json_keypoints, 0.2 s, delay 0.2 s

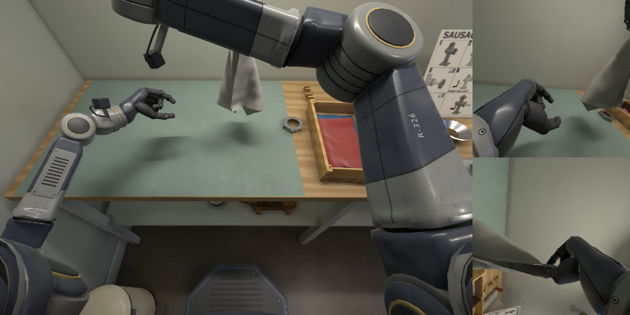R 606 11 1247, 39 -81 -44, 90 43 2, 0, tips 14 40 124, 16 53 125, 7 45 63, -11 43 56, -22 42 51. L 577 201 1020, 21 -83 -52, -95 -6 -29, 20, tips 15 -23 124, 15 -71 125, 6 -43 74, -10 -40 66, -22 -39 60. Base. Head 0 55. Camera 106 2 1431, 57 0 -82, 0 -100 0
{"right": {"points": [558.4, 108.2, 1299.9, 596.7, 7.1, 1246.9, 614.7, 15.7, 1247.3], "thumb": [13.5, 39.9, 123.7], "index": [16.5, 52.9, 125.1], "middle": [6.8, 45.1, 63.0], "ring": [-10.6, 42.6, 55.9], "little": [-22.0, 41.9, 50.8]}, "left": {"points": [551.4, 300.2, 1081.8, 558.1, 199.5, 1013.8, 596.0, 202.0, 1025.4], "thumb": [14.9, -22.7, 124.2], "index": [15.2, -71.4, 125.2], "middle": [6.4, -43.4, 74.2], "ring": [-9.7, -40.1, 66.1], "little": [-21.5, -38.8, 59.8]}, "base": [0.0, 0.0, 0.000], "head": [0.000, 0.958]}

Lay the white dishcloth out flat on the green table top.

{"right": {"points": [570.5, 108.6, 1298.3, 604.0, 5.9, 1245.3, 622.4, 13.7, 1245.5], "thumb": [19.3, 70.3, 108.8], "index": [23.0, 22.9, 108.1], "middle": [6.7, 45.1, 63.0], "ring": [-10.3, 42.6, 55.9], "little": [-21.5, 41.6, 51.3]}, "left": {"points": [536.0, 278.2, 1071.2, 548.5, 168.1, 1021.0, 586.9, 176.4, 1028.0], "thumb": [14.6, -22.0, 124.3], "index": [15.1, -71.1, 125.2], "middle": [6.4, -43.4, 75.0], "ring": [-9.8, -40.1, 66.8], "little": [-21.3, -39.0, 59.1]}, "base": [-0.1, -0.1, 0.000]}
